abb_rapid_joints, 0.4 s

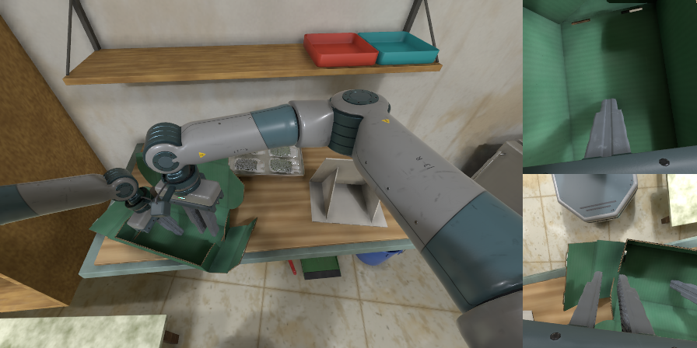R joints 87 -5 -94 99 -91 94 -58, 438 135 1024, -2 -12 -99, 31 94 -12, 24. L joints 68 58 -97 105 84 -53 -63, 532 278 850, 3 -33 -94, -95 29 -13, 0. Torso joints 812. Base. Head 0 46. Camera 133 3 1538, 69 0 -72, 0 -100 0
T_ROB_R: MoveAbsJ [86.6,-4.8,-93.5,99.2,-91.1,93.6,-57.8], vmax, fine, tool0;
T_ROB_R: g_MoveTo 24.0;
T_ROB_L: MoveAbsJ [67.9,57.6,-97.0,104.8,84.1,-53.3,-62.9], vmax, fine, tool0;
T_ROB_L: g_MoveTo 0.0;
Set_torso [812.0];
Set_base [0.0,0.0,0.0];
Set_head [-0.1,45.9];

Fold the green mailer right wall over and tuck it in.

T_ROB_R: MoveAbsJ [84.4,10.9,-91.5,120.8,-103.2,84.1,-52.0], vmax, fine, tool0;
T_ROB_L: MoveAbsJ [67.0,57.1,-97.3,103.7,84.1,-52.4,-63.6], vmax, fine, tool0;
Set_torso [811.0];
Set_base [-0.1,0.0,0.0];
